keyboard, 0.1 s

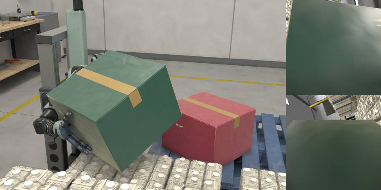R -246 628 1246, 84 -11 -53, 26 94 22, 126, tips 0 -102 126, 12 102 129, -12 102 129. L 49 557 1460, -1 -6 -100, -31 -95 6, 126, tips 0 102 126, 12 -102 129, -12 -103 128. Camera 1627, 0 35 94, 100 0 0

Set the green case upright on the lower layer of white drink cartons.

R> a20 f6 s5 e1 L> a18 f6 s9 e1
